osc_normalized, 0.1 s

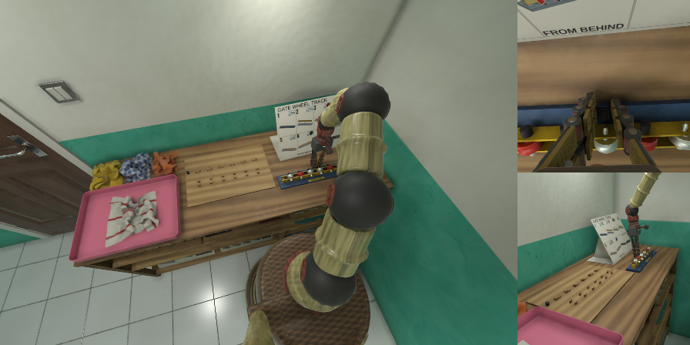R 547 -283 36, -18 0 -98, 0 -100 0, 21. Base. Camera 45 171 934, 50 -13 -86, -25 -97 0

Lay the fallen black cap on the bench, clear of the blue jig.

[0.005, -0.002, -0.005, 0.000, 0.057, 0.000, 0.68, 0.000, 0.000, 0.000]
